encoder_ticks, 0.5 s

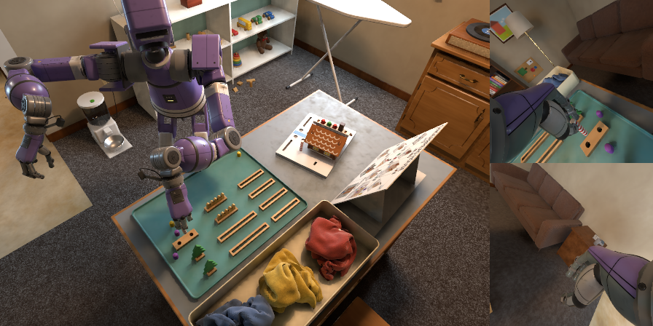R joints 140 86 -105 127 -119 79 -112, 458 -368 1002, 0 0 -100, 90 -43 0, 34, tips 15 22 125, 24 71 126, 6 71 125, -10 40 66. L joints 84 15 -39 87 12 -101 53, 644 116 948, 3 1 -100, -93 -37 -3, 3, tips 14 -36 124, 24 -55 126, 6 -53 124, -10 -42 56. Torso joints 398. Base. Camera 1143 317 1816, -65 1 -76, 1 100 -1
3646,3027,855,3490,698,2952,772,34,15,22,125,24,71,126,6,71,125,-10,40,66,3009,2214,1601,3038,2185,899,2647,3,14,-36,124,24,-55,126,6,-53,124,-10,-42,56,398,0,0,2048

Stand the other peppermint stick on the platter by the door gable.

3646,3027,855,3490,698,2952,773,34,15,22,125,24,71,126,6,71,125,-10,40,66,2920,2375,1708,3239,2265,840,2593,0,17,-46,121,22,-46,122,6,-52,123,-10,-43,56,398,0,0,2048
